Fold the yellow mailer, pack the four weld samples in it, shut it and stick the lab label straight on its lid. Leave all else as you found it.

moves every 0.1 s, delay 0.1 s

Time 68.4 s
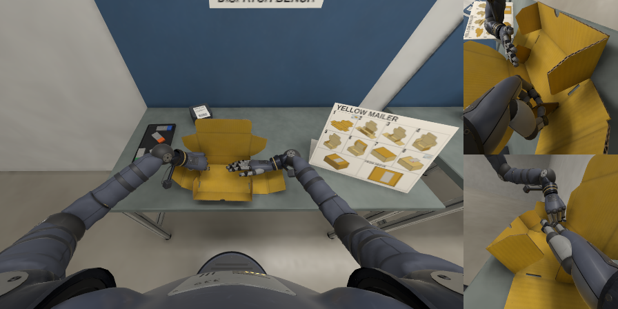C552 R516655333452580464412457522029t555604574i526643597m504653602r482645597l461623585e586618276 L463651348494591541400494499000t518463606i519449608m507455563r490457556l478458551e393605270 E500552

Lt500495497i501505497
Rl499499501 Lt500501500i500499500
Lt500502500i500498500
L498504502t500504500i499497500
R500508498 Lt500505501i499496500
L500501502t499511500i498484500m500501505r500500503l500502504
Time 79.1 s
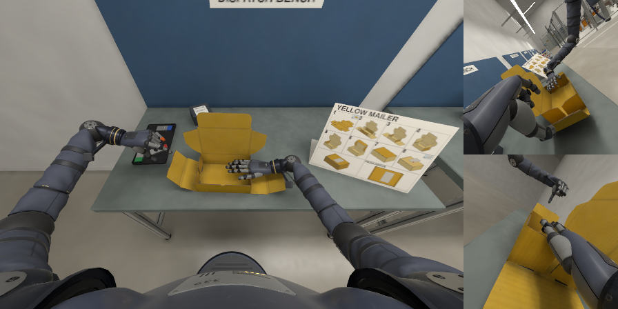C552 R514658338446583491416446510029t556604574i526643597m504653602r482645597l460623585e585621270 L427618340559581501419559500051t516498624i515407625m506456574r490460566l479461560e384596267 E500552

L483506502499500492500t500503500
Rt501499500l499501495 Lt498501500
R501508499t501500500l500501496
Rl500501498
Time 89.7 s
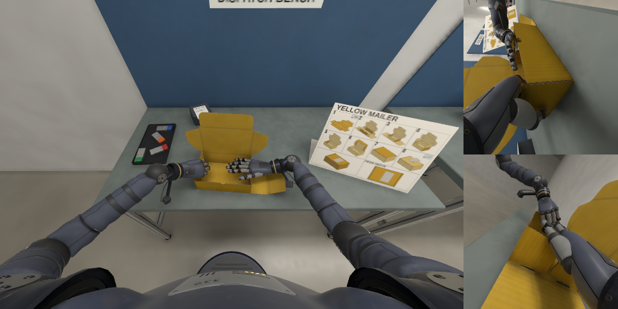C552 R515658338446583489416447510030t556604574i526643597m504653602r482645597l460625580e585621271 L462652347500574567400500500005t514459621i522440624m504438623r487438622l473438610e390609256 E500552

Rt500500501l500499503 Lt505488496i498510497m500502499
Rt503499501 Lt505490497i499508498r500503499
Lm500501500
Rt499500500l501498503 L499508507499501501500t506478490i500514495m501504499r501505498
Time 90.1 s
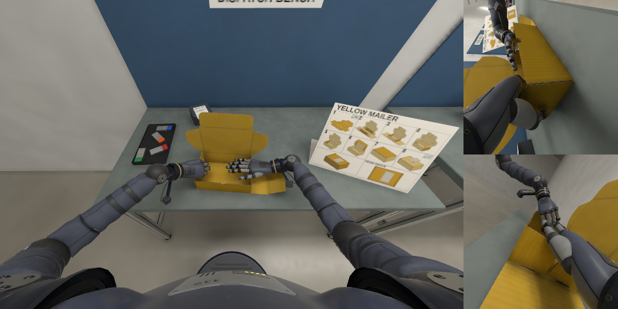C552 R515658338446583489416447510030t557603574i526643597m504653602r482645597l460624584e585621271 L462652347500574567400500500007t515461622i520440624m504438623r487439622l473438610e390609256 E500552

Rt499500500 L499509511499504501500t506473486i499517493m501506498
Rt498500500 L499511510t506472486i499518493m500507498l500502500
Rt499500501 L500513505499501500500
L500513503t505472485
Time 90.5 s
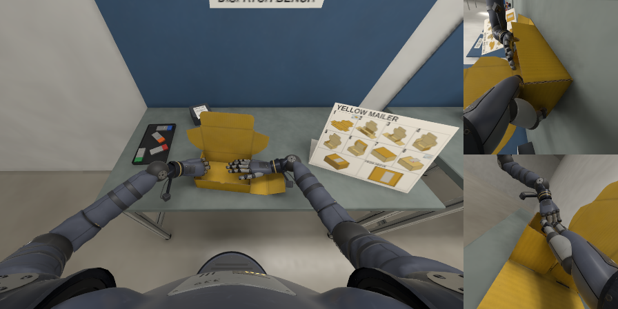C552 R515658338446583489416447510029t555604574i526643597m504653602r482645597l461622586e585621271 L462653350502574568400500504004t514460621i520442624m504440623r488439621l472439610e391608258 E500552

Rt499500501 L499513503l500503499
Rt501500500 L499516503m501505498
L499520503
L499523503
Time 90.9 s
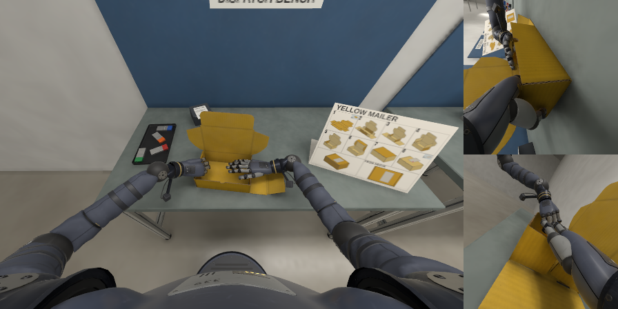C552 R515659338446583489416447510029t555604574i526643597m504653602r482645597l461622586e585621272 L462654350503573568400500504003t513459621i519442624m504440623r488440621l472440609e391608259 E500552

Rt501499500 L499526504
Rl500500499 L499526504
Rt500499500 L498526503t507472486
Rt500500501l499500499 L498525503t506479491i501511496m500502500r500502499l501501500
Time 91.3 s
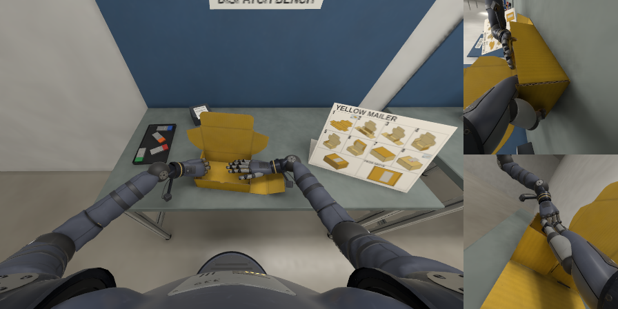C552 R515659338446583489416447510029t555604574i526643597m504653602r482645597l461622586e584621273 L462655351502574568400500503004t511460621i519443624m504441623r488440621l471440609e391609260 E500552

Rt503499501 Lt506486495i501508498m500500501r500502500
Rt502499501 Lt506490497i501505499m500499501r500501500
Rt500499500 Lt505494499i500503500m500498501
Rl500501500 L498522503501501502500t505497500i500501500m500497501
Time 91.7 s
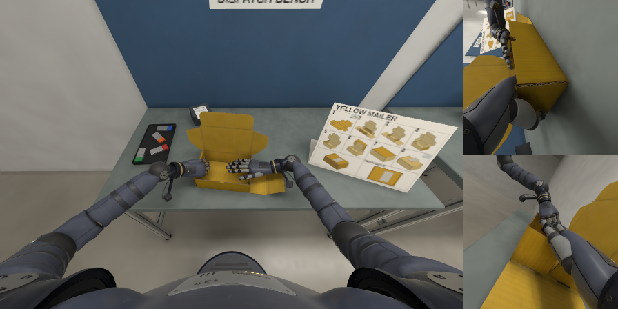C552 R514658338446583489416446510030t557603574i526643597m504653602r482645597l460622585e584621272 L462656351502575566400500503006t511462622i521443624m504440624r488440621l472440609e391609260 E500552

Rt499500500 L497521503502501505500t504498500i500500499
R498506502t503499501 L497519502502502506500t500498499i500500499m500501500r500499500
Rl501499501 L497519502502501506500t501502501i501496502m500500501l500497500
Rt500500501l501498502 L496518502502501504500t502498500i501497501m500499500r500502501l500499500
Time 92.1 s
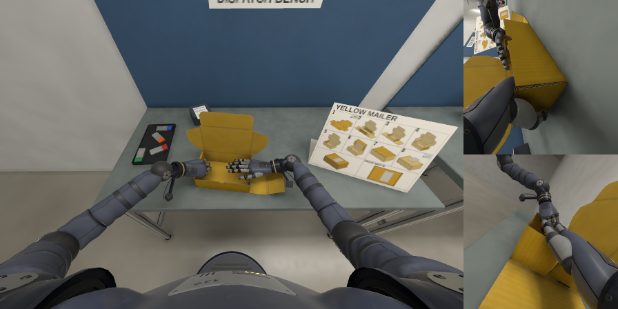C552 R514658338446583489416447510030t557603574i526643597m504653602r482645597l460623585e584621272 L463656351497575566400493503009t513465623i520443623m504438625r488440621l472441609e393610260 E500552

Rt497501500l501499501 Lt503491498i501500501m500501500
Rt498500500l500500499 L495518502501500502500t503483494i500503499m500503498r500502500l500501500
Rt499500500l500501498 L495518502m500503499
Rt499500501 Lt502486495l500501500
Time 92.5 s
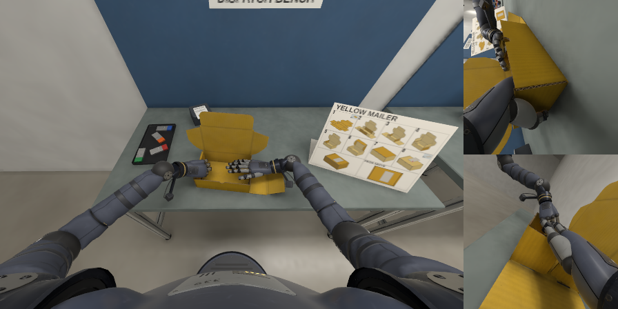C552 R514658338446583489416447510029t555604574i526643597m504653602r482645597l461622586e584621272 L463656351496574567400492503008t514464624i520443623m504439624r488442622l472440609e393610260 E500552

Rt498501501 Lt502487496r500501500
Rt498500501l499501499 Lt502488496i501503500
R500506502t499500500 L497518502
Rt501499500 Lt502489497i501502500r500502499
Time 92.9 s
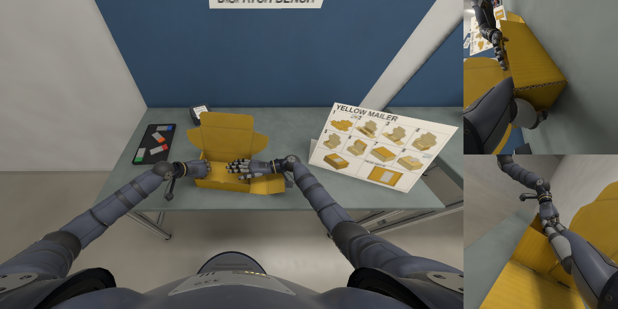C552 R514659338446583489416447510029t555604575i526643597m504653602r482645597l460623584e584621272 L463656351496574567400491503006t514463623i520443623m504441624r488442622l472441609e393610261 E500552

Rl500499501 Lt502490497m500499500
Rt497501501 Lt501492497i500501500
L496514502500500500500t501497499i500500501r500500501
Rt498501501l500499501 L496510502500500499500t500501500i500499500r500499500
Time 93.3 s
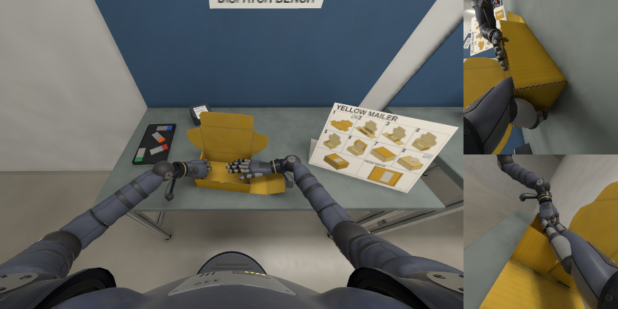C552 R514659338446583489416446510029t555604575i526643597m504653602r482645597l460623584e585621272 L463656351496574567400491503007t514464624i520443623m504440624r487443621l472441609e393610260 E500552

Rl500499502 L496504502501500497500i500498500r500498500l500498500
L496498502501500495500i500499500m500501500r500499500l500499500
Rt497501500l501499501 L496497503501501495500t500501500i500499500m500499500r500498500l500498500
R499505500t501500500l501500500 L497498502501501497500t500505500i500495500m500496500r500495500l500494500
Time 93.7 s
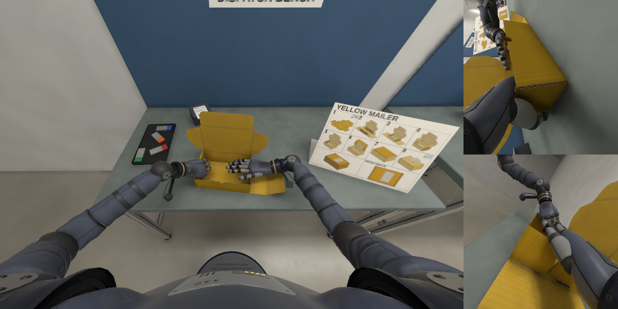C552 R514658337446583489416447509029t554605575i526643597m504653602r482645597l460622586e585621271 L462655350499575566400496503010t514465624i520441624m504440624r487441622l472440609e391609259 E500552

Rl500501499 Lt500511500i501487501m500490501r500485500l501490500
Rl500501500 L499501501t501510500i501485501m500491501r500486499l500490500
Rt499500500l500501500 Lt501507500i501492501r500493499l500492500
Rt501499500l499500499 Li500499501
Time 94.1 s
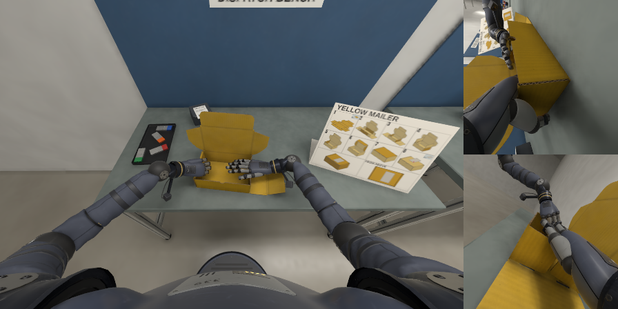C552 R515658337446583489416447509029t555604574i526643597m504653602r482645597l460623585e585621271 L462655350501574567400498503029t514474624i521429625m504431625r487428622l473430609e391608258 E500552

Rl500498503 Lm500499500r500502500
Rl500497503 L500501501t500503500i500500501m500498500r500500501l500498500
Rt503499501l499501498 L500491499499502499500i500499500
Rt503499501 L500478498498504498500t500503501i500498500m500497501r500498500l500497500
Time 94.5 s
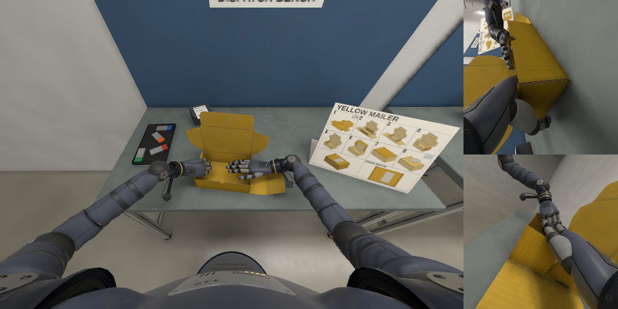C552 R514658337446583489416447509029t554604574i526643597m504653602r482645597l461621588e585621271 L462654350501575567400498504035t515478624i521428626m504428625r487427622l472425609e390608258 E500552

Rt501500501 L500468496494503499500m500498500
Rt500500501l500501498 L500463494490501500500t500502500i500498499m500497500r500497500l500498500
Rt501499500l500501499 L500462493488500501500t500502500i500498500l500498500
L499463493487500501500
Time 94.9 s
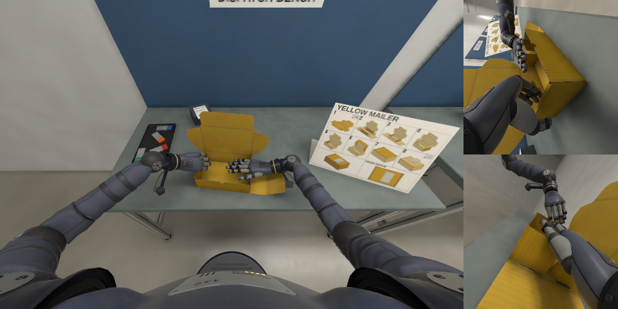C552 R515658337446583489416447510030t557603575i526643597m504653602r482645597l460623584e585621271 L462640347504581558400500507040t515481624i521426625m504425625r487425622l472423609e387601263 E500552

L500476495491500500500i500499500
L500492499
Rt499501501l501499501 L500500501
Rt498501501
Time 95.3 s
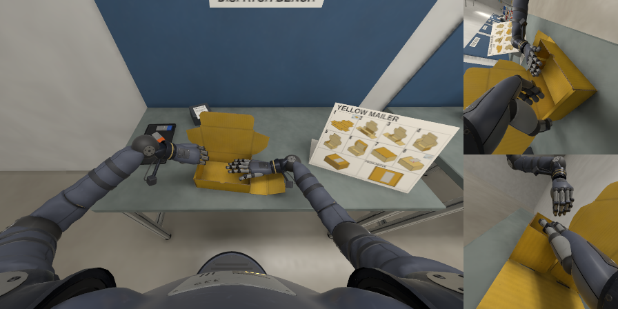C552 R514659337446583489416447509031t558602574i526643597m504653602r482645597l460624584e585621271 L462632345504587550400500507043t515482624i521424625m504424625r487424622l472422609e386598266 E500552

hold
Rt499500500l500499501
hold
R498503502501504500500t499500500
R495499504505508500500l500499501
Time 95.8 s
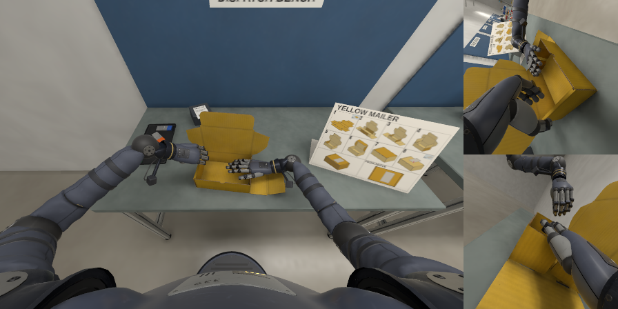C552 R514658338446584490416447510029t555604574i526643597m504653602r482645597l460623585e585621270 L462632345504587550400500507043t515482624i521424625m504424625r487424622l472422609e386599266 E500552

R497484502503507500500t499500500
R502466499498503501500t498500501l499500500 L502500500t500497500i500502500m500502500r500503500l500502500
R513459497498501500500t501500500l500501499 L516500500494501501500t500495500i500505500m500505500r500505500l500504500
R525463497501501498500 L535502501486502502500t500495500i500507500r500505500l501507500
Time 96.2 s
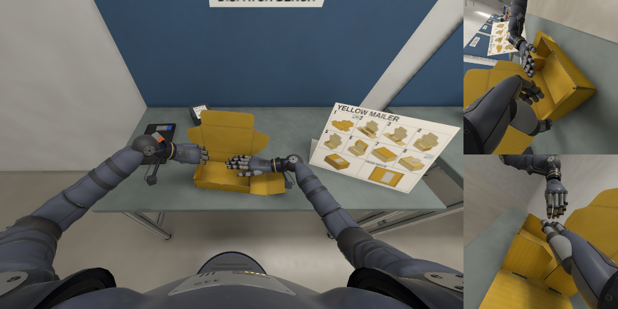C552 R515649338446584496417447515029t554604575i526643597m504653602r482645597l460622586e591620267 L463632344503587549400500507040t515481625i521425625m504426625r487425622l472423609e388599268 E500552

R533468497503501497500 L544509502483502502500t500495500i500505500m500505500r500506500l501505500
R535470496503501497500 L542518501484502502500t500495500i500505500m500505500r500506500l500505500
R534469495503501497500 L526532500490502501500t500496500i500504500m500505500l500504500
R534468496504500497500 L509543499t501494499m500501500
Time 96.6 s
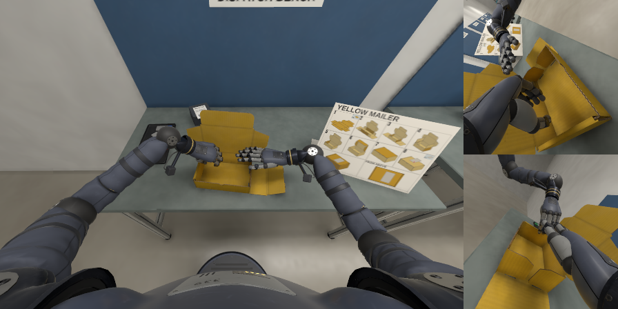C552 R528634337450586501415450515029t556604574i526643597m504653602r482645597l460623585e602614263 L480638344503596527401500511027t515474625i521433625m504432625r487433622l472430609e402604280 E500552

R533468496504500497500 L499534498t500499500m500501500
R532470496504501497500e525481494 L498513499t501493498i500504499m500502499
R523481497 L500502501500500500500t500501500i501500500m500501500
Li500499500
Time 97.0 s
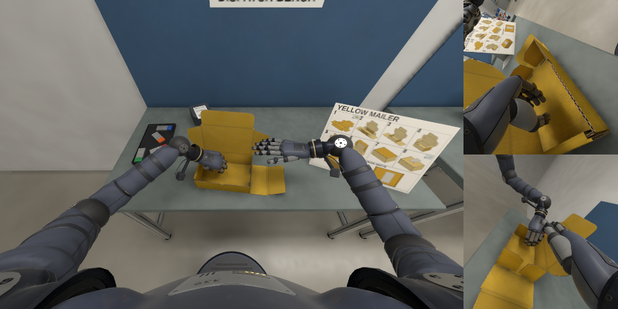C552 R544621336454588507413453513029t556604574i526643597m504653602r482645597l460623585e613607260 L481649344503597526401500511019t516469624i521436625m504435625r487434622l473432609e404606279 E500552

R501500501 L500500500
hold
hold
hold
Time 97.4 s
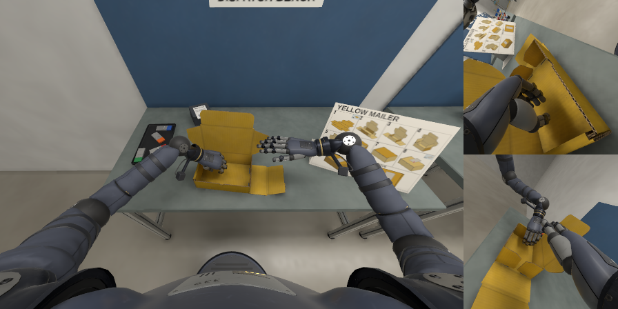C552 R544620336453588507413453513029t556604574i526643597m504653602r482645597l460623585e613607261 L481649344503597525401500511023t515472624i521435625m504434625r487434622l473432609e404606279 E500552

R501500499
L501499499
R500500499 L500499499
hold
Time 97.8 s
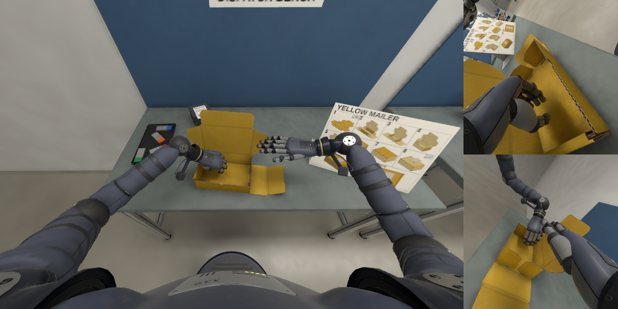C552 R544620336453588507413453513029t556604574i526643597m504653602r482645597l460623585e612607260 L481649344503597525401500511023t515472624i521435625m504434625r487434622l473432609e404606279 E500552

hold
hold
Rt501500500i500500501
Rt513489507i499495507m500497504r500499501
Rt522463524i497481518m500485513r502493508l501498503
